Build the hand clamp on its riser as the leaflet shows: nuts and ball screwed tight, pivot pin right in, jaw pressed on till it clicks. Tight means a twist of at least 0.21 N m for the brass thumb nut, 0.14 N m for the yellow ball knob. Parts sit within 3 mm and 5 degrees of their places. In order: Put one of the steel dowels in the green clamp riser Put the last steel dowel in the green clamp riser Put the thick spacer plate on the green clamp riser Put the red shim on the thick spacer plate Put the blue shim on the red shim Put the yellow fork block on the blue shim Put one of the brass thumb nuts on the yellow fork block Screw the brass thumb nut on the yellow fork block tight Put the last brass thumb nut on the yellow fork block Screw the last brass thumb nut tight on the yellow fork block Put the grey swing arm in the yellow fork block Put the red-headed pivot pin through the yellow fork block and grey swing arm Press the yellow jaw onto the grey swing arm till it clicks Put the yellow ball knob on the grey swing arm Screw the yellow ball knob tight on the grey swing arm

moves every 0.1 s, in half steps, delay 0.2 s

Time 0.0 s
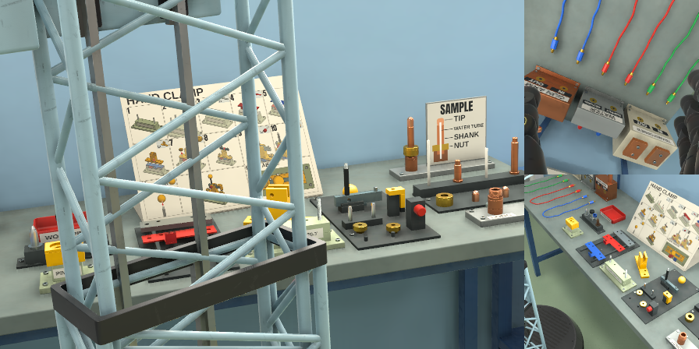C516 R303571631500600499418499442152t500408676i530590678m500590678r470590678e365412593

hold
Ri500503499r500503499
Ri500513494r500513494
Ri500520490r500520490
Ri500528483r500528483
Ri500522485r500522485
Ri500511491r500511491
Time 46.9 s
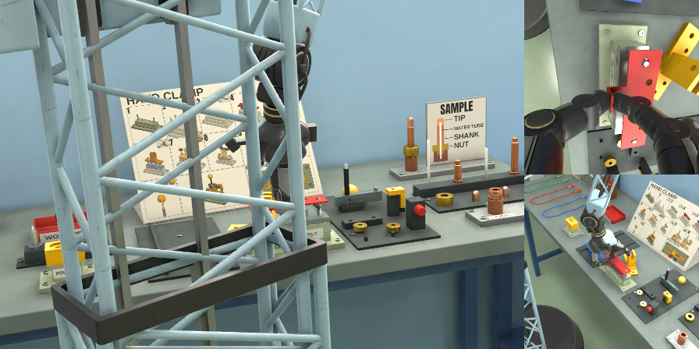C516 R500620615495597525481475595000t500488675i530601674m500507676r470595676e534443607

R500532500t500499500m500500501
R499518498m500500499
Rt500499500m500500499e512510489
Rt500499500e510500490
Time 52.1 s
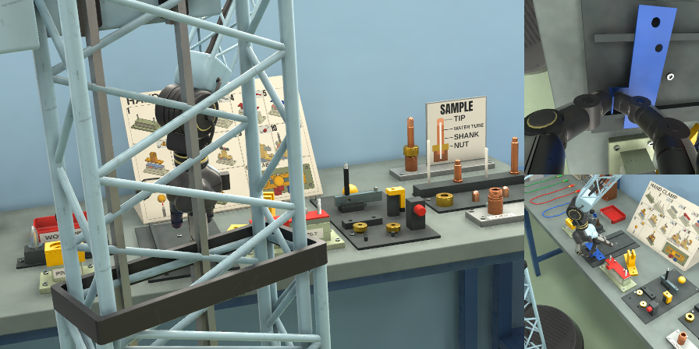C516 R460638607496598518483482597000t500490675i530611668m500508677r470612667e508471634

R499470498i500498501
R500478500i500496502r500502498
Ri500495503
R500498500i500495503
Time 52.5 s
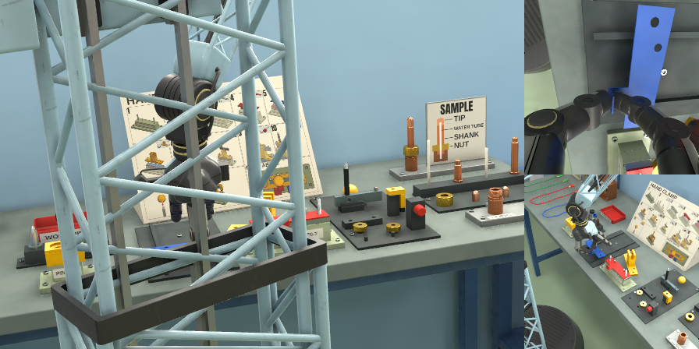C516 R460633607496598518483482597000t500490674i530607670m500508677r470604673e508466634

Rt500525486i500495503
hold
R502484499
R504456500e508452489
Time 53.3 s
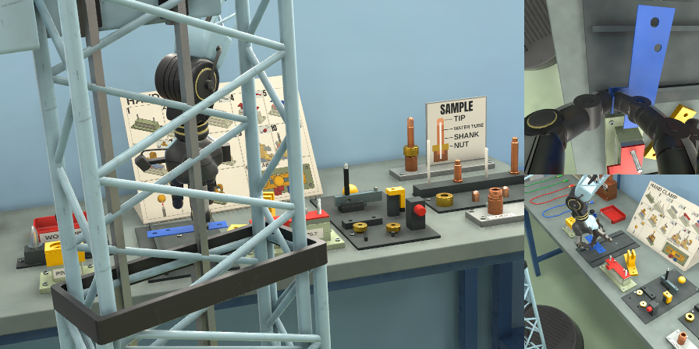C516 R465619608496598518483482597000t500490674i530601674m500508677r470602674e510452630

R596466518503498501500
R604476519503496501500e564446429
R604480521e564452425
R604480519503498501500e557456426
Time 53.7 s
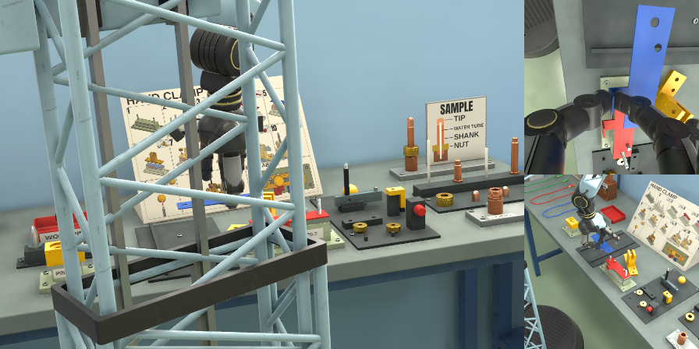C516 R482612611495598519481480596000t500490674i530601674m500508677r470602674e520437617

R602486520504498503500
R602496520504496503500
R588516516
R559536511
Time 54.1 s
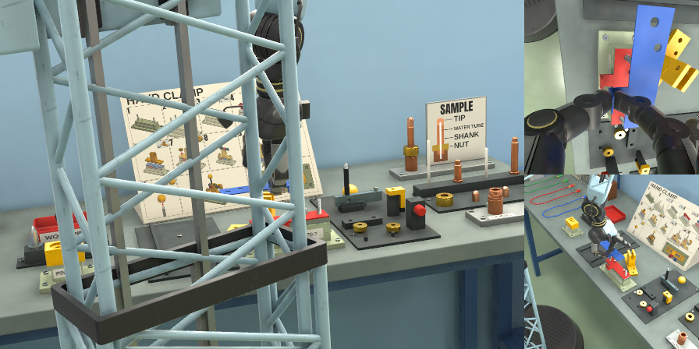C516 R505610616493598521479478595000t500490674i530601674m500508677r470602674e531430603

R526542506
hold
R500506500
hold
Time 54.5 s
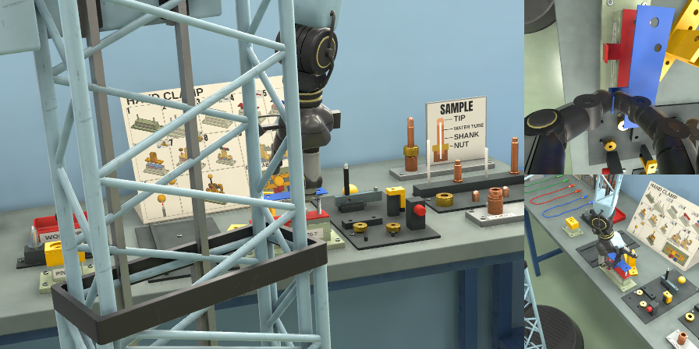C516 R511616617493598521479478595000t500490674i530601674m500508677r470602674e537436600

hold
R499508503502498499500
R499516503
R500518500
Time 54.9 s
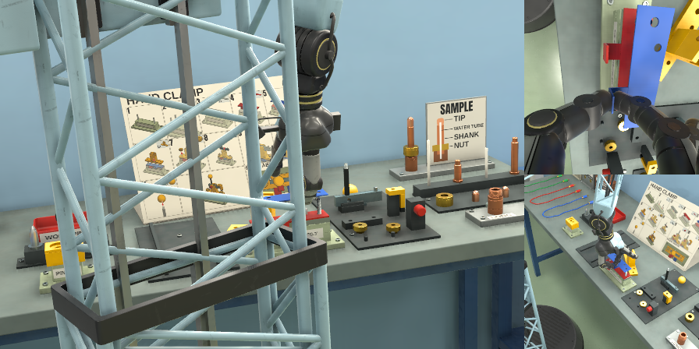C516 R511617617493597521479478595000t500490674i530601674m500508677r470602674e536436601

R500514500
hold
hold
hold
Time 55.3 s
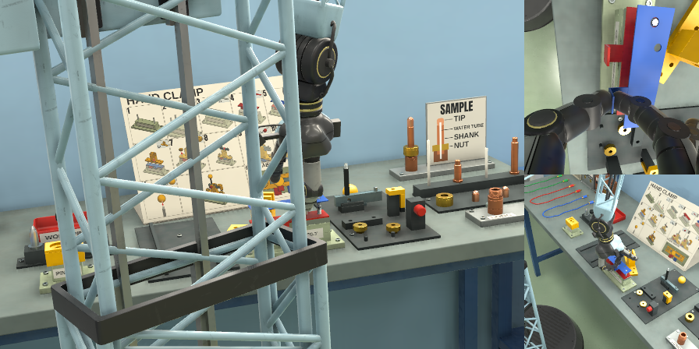C516 R511620617494597522478477595000t500490674i530601674m500508677r470602674e537440602

R500514500
R500530500t500519490m500469481r500505497
R500536500t500507497m500489495r500502499
R500530500t500499500m500500501r500501500
R500516500m500501500r500499500
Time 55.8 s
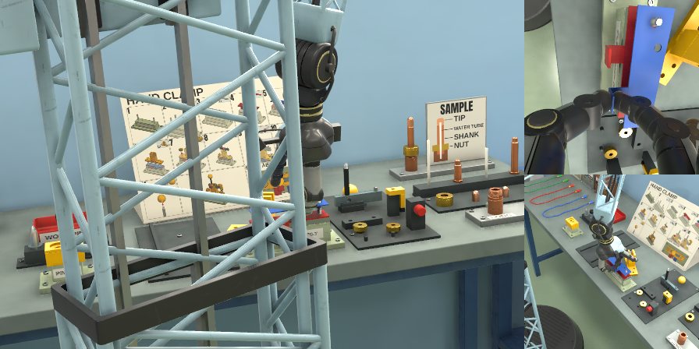C516 R511624617493597522478477595000t500489675i530601674m500508677r470602674e538444603

R499506498t500499500
Rm500500499
Rt500497500i500504497m500503499r500505497
Rt500492500i500511493m500508499r500511494
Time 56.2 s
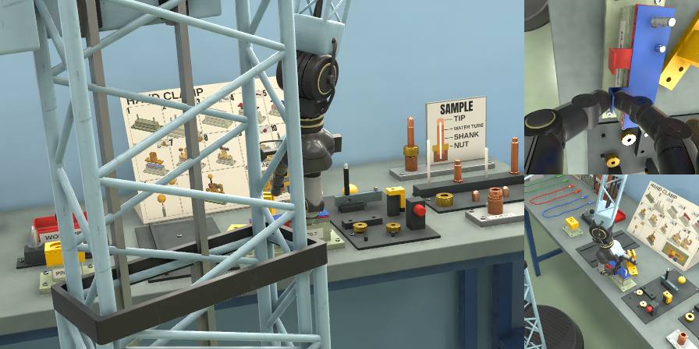C516 R511627617494597522478477595000t500487675i530601674m500510678r470601674e539447603

Rt500487500i500515490m500512500r500515490
Rt500491501i500516489m500508501r500515490
Rt500498501i500513490m500502501r500512490
R500476500t500498500i500509493m500502500r500508493
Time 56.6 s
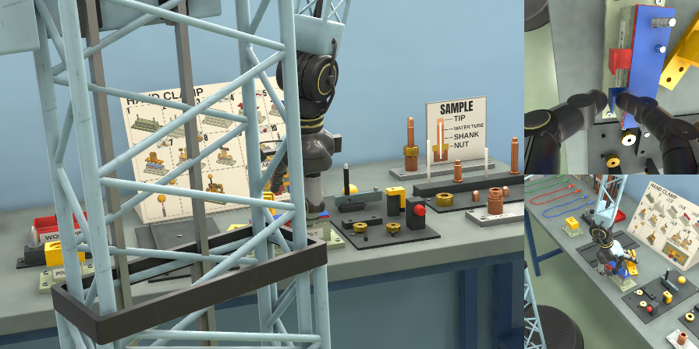C516 R511627617494597522478477595017t500479675i530613667m500519677r470613666e539447603

R500442500t500495500m500506500e494440481
R492422511497490499500t500491500i500503498m500509500
R480426527495472496500t500489500m500511500r500505496
R466456555493450490500t500488500m500511500r500505496e411442562
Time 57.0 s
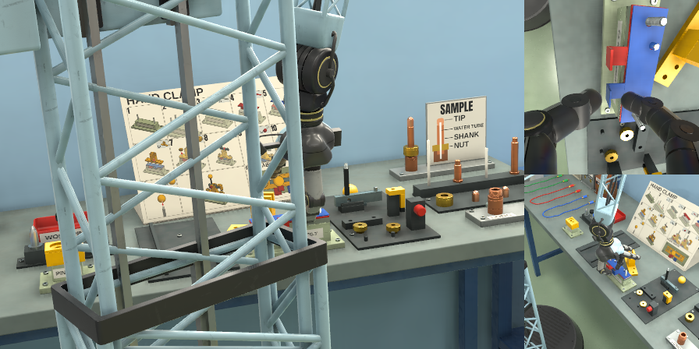C516 R511619618494597522478477595026t500475676i530624658m500523678r470620661e536437601

R454490575491432487500t500488500i500501499m500511500e400476584
R448514585489422488500m500508500e394504594
R446520586489418488500e387512593
R446518586488420491500t500498500i500502498
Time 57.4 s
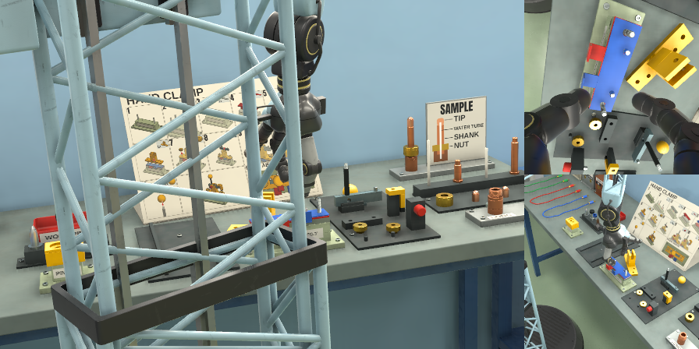C516 R503613631493599513438486577054t500460676i530623658m500538678r470623658e518430615

R449518582489422492500
R458522570491434496500
R470528550494452497500
R485524526496474497500
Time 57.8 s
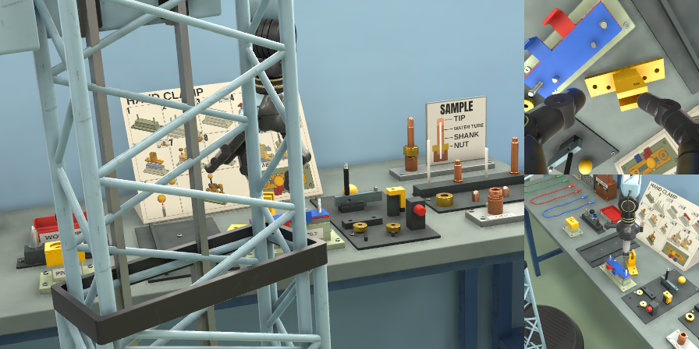C516 R493617645494600503408493539058t500459676i530623659m500539678r470623658e497434630

R494512510499490498500
R499502503
hold
hold
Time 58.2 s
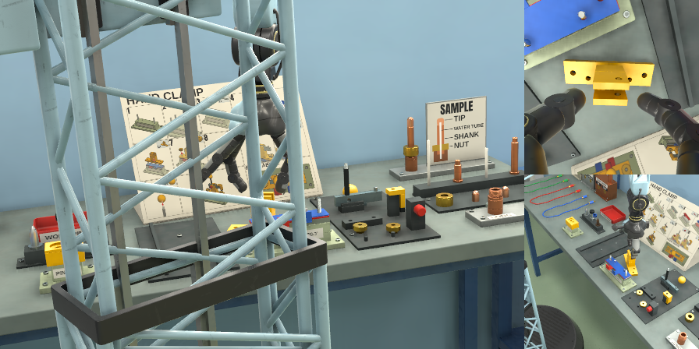C516 R490620650495600500403495523058t500459676i530623659m500539678r470623658e492437634

R500518500
R500536500
R499544498
R500536500
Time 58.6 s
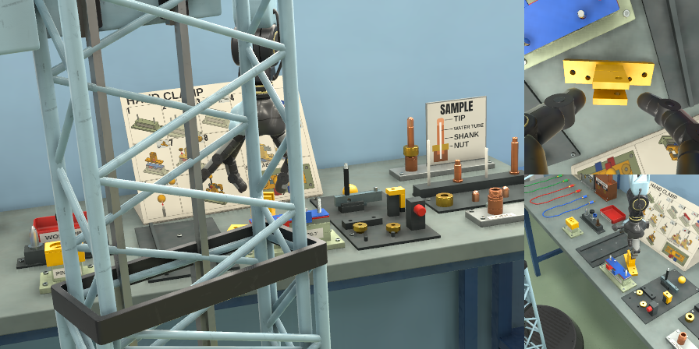C516 R490623650495600500403495523058t500459676i530623659m500539678r470623658e493441635

R499520498
R499506498
R500500500
Rt500502500i500502498m500498500
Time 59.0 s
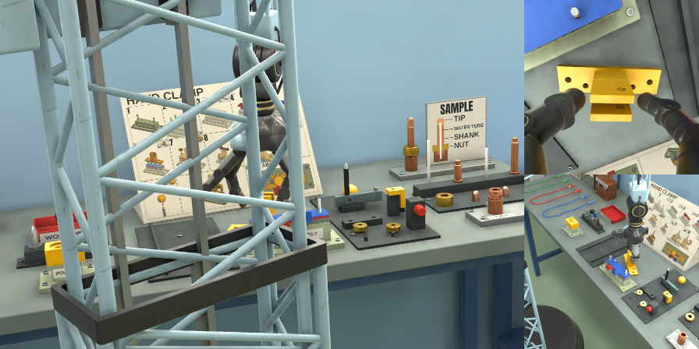C516 R490629650495600500403495523058t500459676i530623659m500539678r470623658e493445636

Rt500505500m500495500
hold
Rt500505500m500495500
Rt500505500m500495500
Rt500505500m500495500
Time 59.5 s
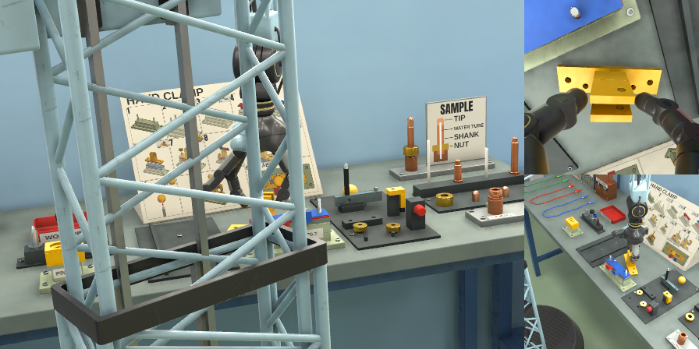C516 R490629650495600500403495523050t500462676i530622660m500535678r470623658e493445636

Rt500505500m500495500
Rt500505500m500495500
Rt500505500m500495500
Rt500501500m500499500
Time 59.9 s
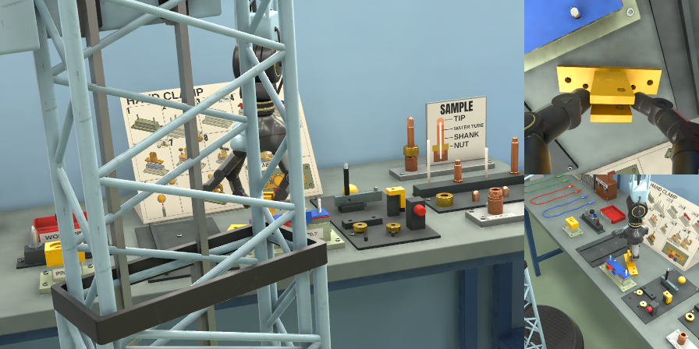C516 R490629650495600500403495523039t500467676i530622660m500530678r470623658e493445636

Rt500511496i500501499m500483494r500499500
Rt500522492i500497502m500467486r500496503
Rt500529488i500494505m500457479r500493506
Ri500493506m500459480r500493505
Rt500527490i500494504m500462483r500494504
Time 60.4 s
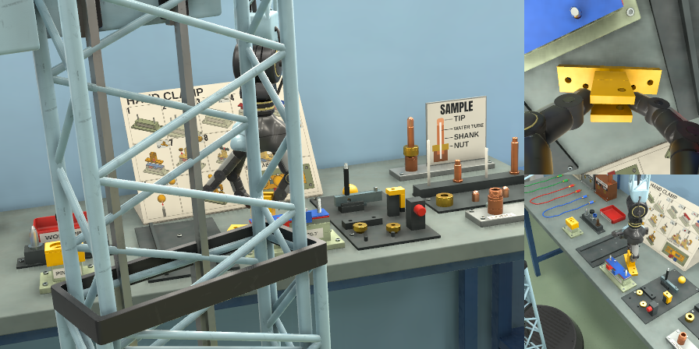C516 R490629650495600500403495523032t500470675i530616664m500526677r470616665e493446636

Rt500521493i500493505m500469488r500494504
Rt500515495i500492505m500478492r500492505
Rt500513497i500493504m500481494r500492505
Ri500497501r500493504
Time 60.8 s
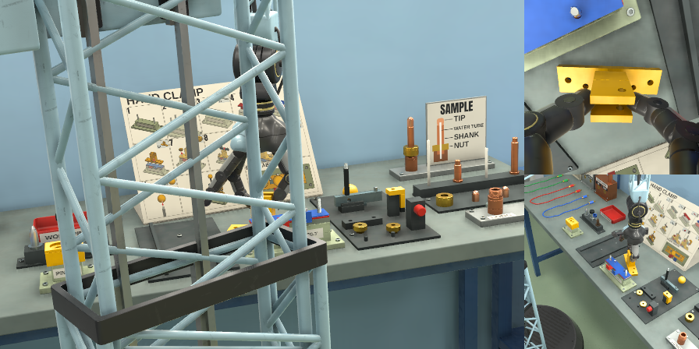C516 R490629650495600500403495523033t500470675i530608670m500526677r470608670e493446636

Ri500497501r500495502
Rt500514496i500496502
R500494500i500494503r500497501
R500488500i500494503r500495502
R500482500t500515495m500478492r500495502
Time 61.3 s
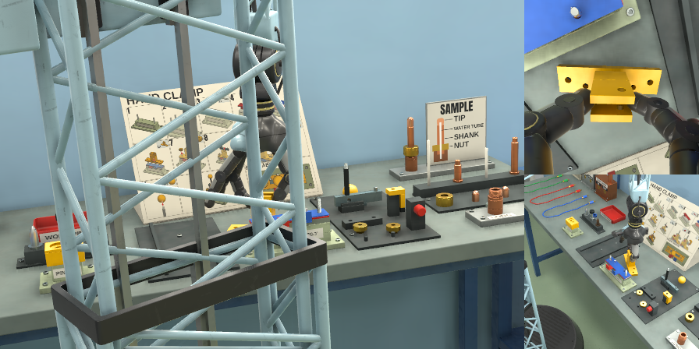C516 R490629650495600500403495523033t500470676i530600674m500526678r470600674e493445636

R499474498t500518494i500497501m500473489
R500468500t500521493i500497501m500469487
R500466500t500524491m500465484
R501468502t500526489m500462481
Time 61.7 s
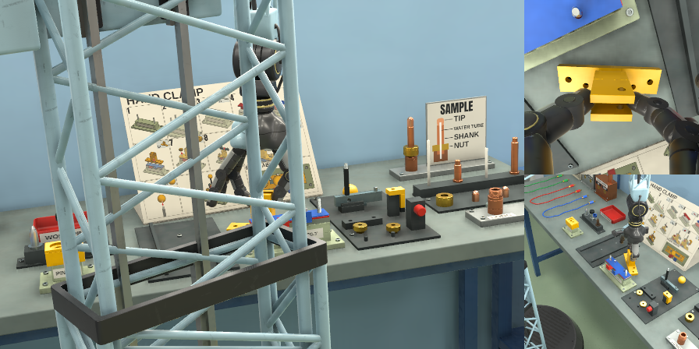C516 R490626650495600500403495523033t500470676i530596676m500526678r470595676e493442635

R500478500t500529488m500458478
hold
hold
hold
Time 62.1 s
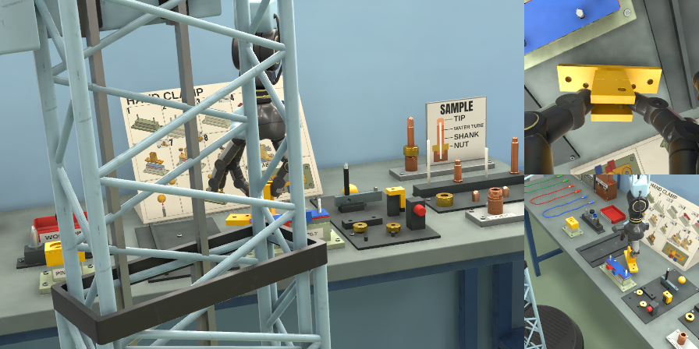C516 R490622650495600500403495523031t500471675i530594676m500526678r470595676e493439634

R502464492500496500500
R508434482500490500500
R519412464500480500500
R528414446500472500500
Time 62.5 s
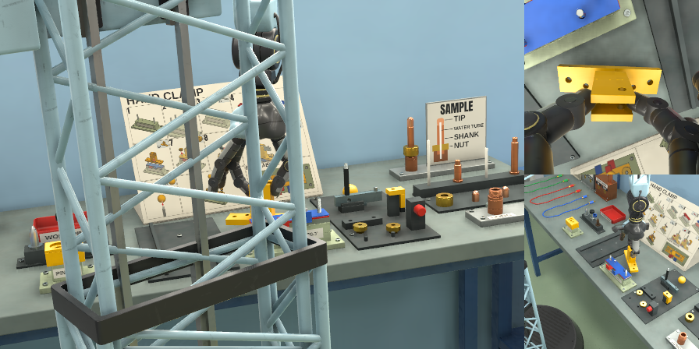C516 R491619650495600500402495521031t500471675i530594676m500526678r470595676e493434632

R534422436500466500500
R535430435500464500500
R534442434498464501500
R534456436498466501500
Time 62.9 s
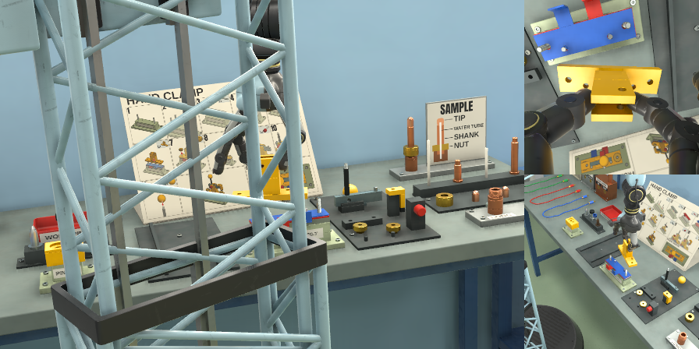C516 R496604639495600500400495501031t500471675i530594676m500526678r470595676e499419622

R525492450498474501500
R515520469500484500500
R505524488
hold
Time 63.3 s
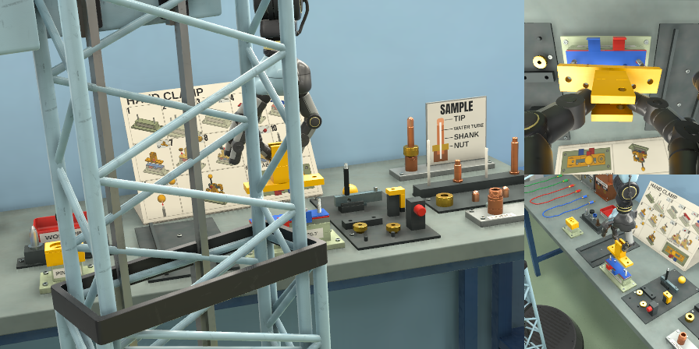C516 R503600627495600498402495479031t500471675i530594676m500526678r470595676e505417616

R500494500
hold
hold
R500502500
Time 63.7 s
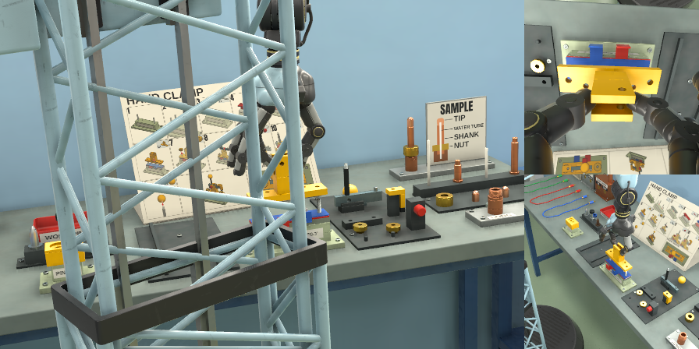C516 R503602627495600498402495479031t500471675i530594676m500526678r470595676e505419617

R502510499
R501512497
R502508499
hold
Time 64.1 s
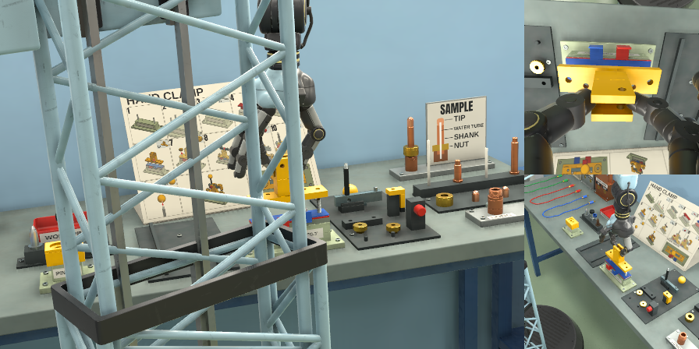C516 R503604627495600498402495479031t500471675i530594676m500526678r470595676e506421619

hold
R499492498
hold
hold
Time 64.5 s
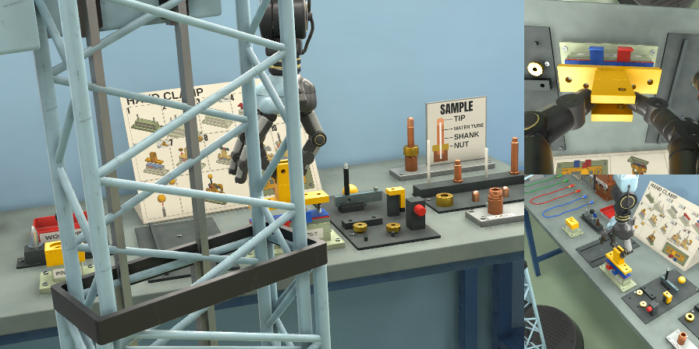C516 R503606627495600498402495479031t500471675i530594676m500526678r470595676e506422619

R500508500
R500530500t500527488m500459479
R499536498498498501500t500518493i500508496m500471487r500508497
R500526500t500500499i500520489m500496497r500517491
